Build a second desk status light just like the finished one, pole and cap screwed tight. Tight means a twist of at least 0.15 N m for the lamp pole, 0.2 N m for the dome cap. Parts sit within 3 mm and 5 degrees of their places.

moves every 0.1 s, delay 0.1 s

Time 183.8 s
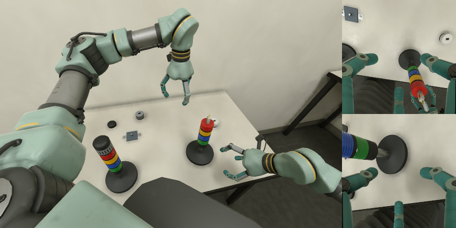C545 R560636322455577546554564445081t500452646i542524646m458524647e629590240 L506588369500600500561500579081t500549646i542476647m458476646e441543351 E528545

L453513532500512500500
L453513532501513500500
L454516531501513500500
L455518531501513501500
L456522530500512501500
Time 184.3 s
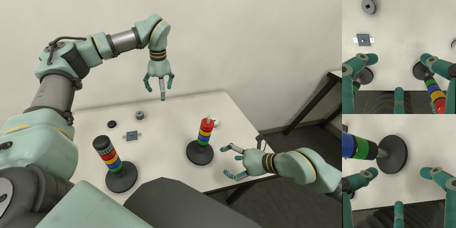C545 R560635322455577546554564445081t500452646i542524646m458524647e629590240 L487594383500600500575499567081t500549646i542476647m458476646e427545347 E528545

L457525529500512501500
L459528529500511500500
L460530528501511500500
L461532528501511500500
L462534526501511500500
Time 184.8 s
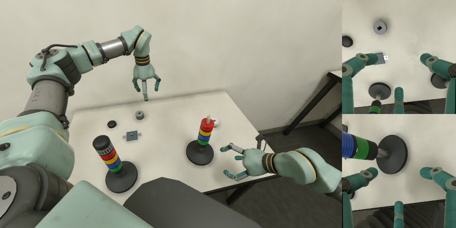C545 R560635322455577546554564445081t500452646i542524646m458524647e629590240 L470606395500600500585500553081t500549646i542476647m458476646e420549345 E528545

L465538524500512500500
L469541522500512500500
L474543519501511500500
L479543515501510500500
L485538511501508500500
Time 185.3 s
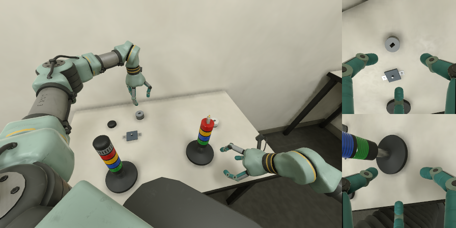C545 R560635322455577546554564445081t500452646i542524646m458524647e629590240 L456622405500600500592500538081t500549646i542476647m458476646e419556345 E528545

L489532507500507500500
L493522505
L496514503501503500500
L499507501
hold
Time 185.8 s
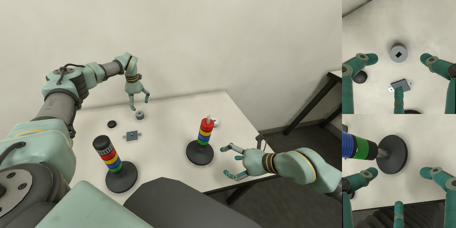C545 R560635322455577546554564445081t500452646i542524646m458524647e629590240 L453634408500600500595500531081t500549646i542476647m458476646e422562345 E528545

hold
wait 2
Le505497502
Le506492504
Le507487505
Le507485504
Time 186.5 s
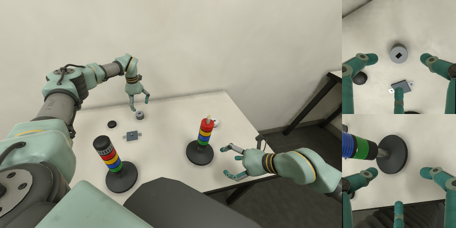C545 R560636322455577546554564445081t500452646i542524646m458524647e629590240 L453634408500600501595500530081t500549646i542476647m458476646e422562345 E528545

Le508484505
Le509483505
Le511485504
Le511486504
Le512485504
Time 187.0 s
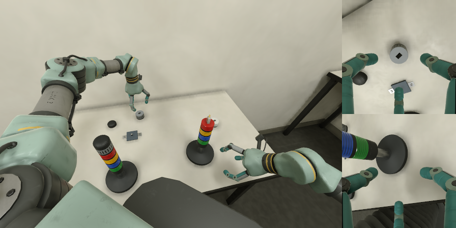C545 R560635322455577546554564445081t500452646i542524646m458524647e629590240 L453634408500600501595500530081t500549646i542476647m458476646e424554346 E528545

Le515482505
Re499500501 L500498499500500500500e516479505
Le514484504
hold
hold
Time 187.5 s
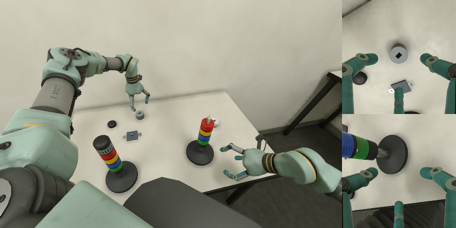C545 R560635322455577546554564445081t500452646i542524646m458524647e629590240 L453634408500600501595500530081t500549646i542476647m458476646e427548348 E528545

hold
hold
L500502499
L499507499
L499513498e502515502
L499518498
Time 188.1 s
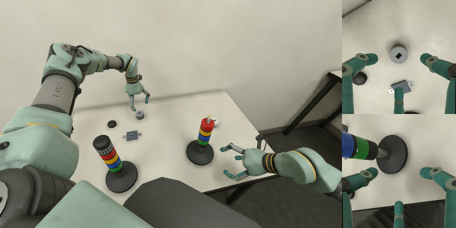C545 R560635322455577546554564445081t500452646i542524646m458524647e629590240 L453635408500600501595500530081t500549646i542476647m458476646e428547348 E528545

Re499500501 L499521498e502524501
L499524498
L500525498
L501525499
L501524499
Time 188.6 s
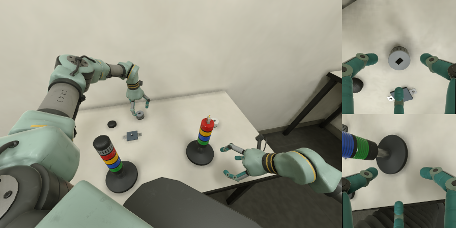C545 R560636322455577546554564445081t500452646i542524646m458524647e629590240 L452644408500600500595500530081t500549646i542476647m458476646e428555348 E528545

L500523499
L499520499500500500500
L499516499
L500511499
L500507498
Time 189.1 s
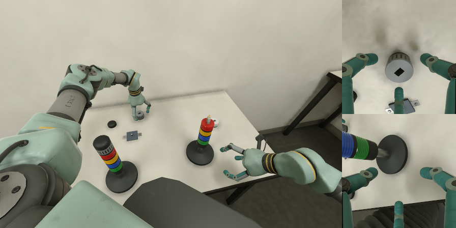C545 R560636322455577546554564445081t500452646i542524646m458524647e629590240 L452654408500600500595500530081t500549646i542476647m458476646e432562348 E528545

L500503499
L500501499
hold
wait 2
Lt500495500i496503500m504503500
hold
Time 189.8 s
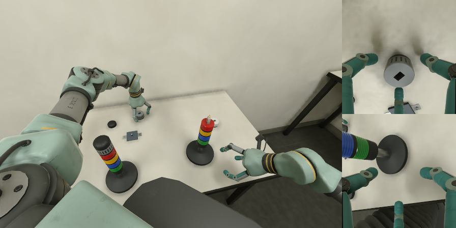C545 R560636322455577546554564445081t500452646i542524646m458524647e629590240 L452656408500600500595500530081t500549646i542476647m458476646e432564348 E528545

Lt500495500i496503500m504502500
Lt500495500i496502500m504502500
Lt500495500i496502500m504502500
Lt500495500i495502500m504502500
Lt500495500i496502500m504502500
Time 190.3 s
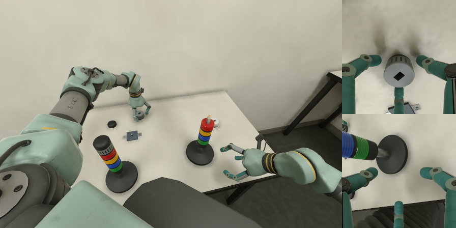C545 R560636322455577546554564445081t500452646i542524646m458524647e629590240 L452656408500600500595500530067t500541646i536479647m464479646e432564348 E528545

Lt500495500i496503500m504502500
Lt500495500i496503500m504502500
Lt500495500i495503500m504502500
Lt500496500i495502500m504502500
Lt500496500i495502500m504503500
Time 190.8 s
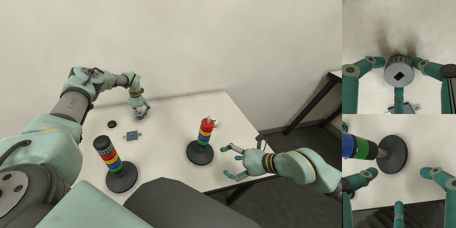C545 R560636322455577546554564445081t500452646i542524646m458524647e629590240 L452656408500600500595500530051t500532646i529484647m470483646e432564348 E528545

Lt500495500i495503500m504503500
Lt500499500i499501500m501501500
Lt500493498i491506497m509505497
Lt500487495i482511492m517510493
Lt500482493i477514489m522513490
Li478513489
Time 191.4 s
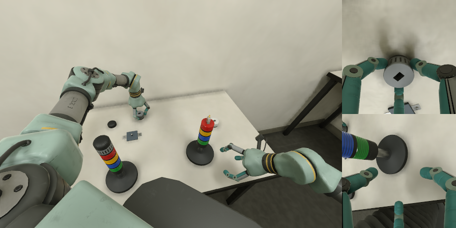C545 R560636322455577546554564445081t500452646i542524646m458524647e629590240 L452656408500600500595500530045t500530647i526485647m473485646e432564348 E528545

hold
Lm521511490
hold
hold
L500491499
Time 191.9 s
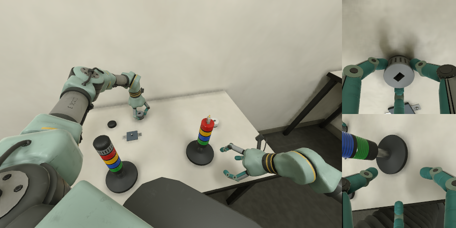C545 R560636322455577546554564445081t500452646i542524646m458524647e629590240 L452656408500600500595500530044t500529646i526485646m473485646e432564348 E528545

L500482499
L500469499499500500500
L501461499
L504452498499499500500
L507447495500497500500
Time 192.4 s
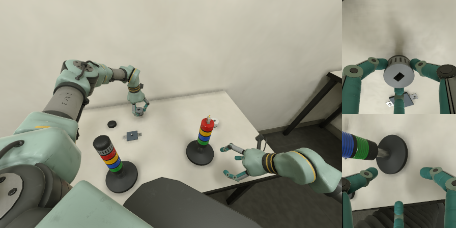C545 R560636322455577546554564445081t500452646i542524646m458524647e629590240 L453646408500600500595501530044t500529646i526485646m473485646e430558348 E528545

L511444492500495500500e488469496
L515445490500494500500
L518446488499493500500
L521446487499492500500
L522448485499491500500
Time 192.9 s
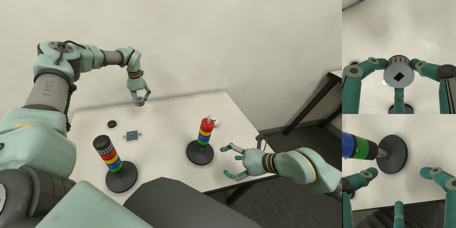C545 R560635322455577546554564445081t500452646i542524646m458524647e629590240 L458624405500600500593500537044t500529646i526485646m473485646e425544346 E528545

L524449483500490500500
L526452481500490500500
L528453480500490500500
L529455478500490500500
L531456476499489500500
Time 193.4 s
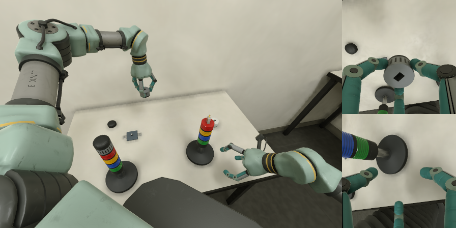C545 R560635322455577546554564445081t500452646i542524646m458524647e629590240 L469604397500600500586500550044t500529646i526485646m473485646e424532344 E528545

L532458473499489500500
L533461472499488500500
L534463472500488500500
L536465471500488500500
L538468470500487500500
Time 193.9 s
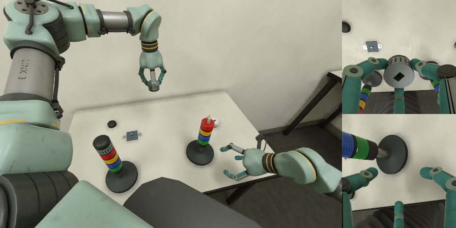C545 R560635322455577546554564445081t500452646i542524646m458524647e629590240 L483587387500600500577500564044t500529646i526485646m473485646e427522343 E528545

L540471467500487500500
L540477466500486500500
L541481465500487500500t500483493i479513490m521510491
L543486464499487500500
L545488464499487500500
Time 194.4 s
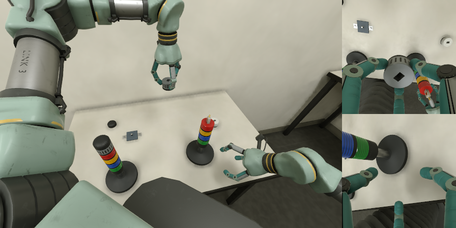C545 R560635322455577546554564445081t500452646i542524646m458524647e629590240 L500577373500600500563500578044t500529646i526485646m474485646e435515342 E528545

L545490464499486500500
L545491464500486499500
L544492464500487499500
L544492465500488499500
L541493467500488500500
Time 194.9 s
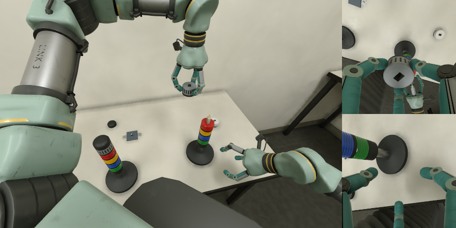C545 R560635322455577546554564445081t500452646i542524646m458524647e629590240 L519573359500600500547500588044t500529646i526485646m474485646e449512343 E528545

L539495470500489500500
L533497474500491500500
L528498479499493500500
L520498484499495499500e521497497
L513498489500496499500
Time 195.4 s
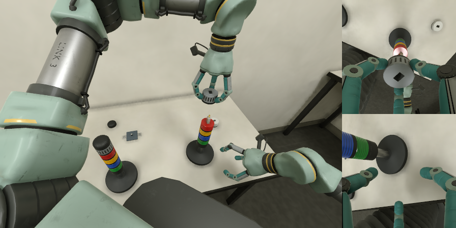C545 R560635322455577546554564445081t500452646i542524646m458524647e629590240 L534572347499600499534501594044t500529646i526485646m474485646e465510341 E528545

hold
L501499497
hold
hold
L498503500
L498507500
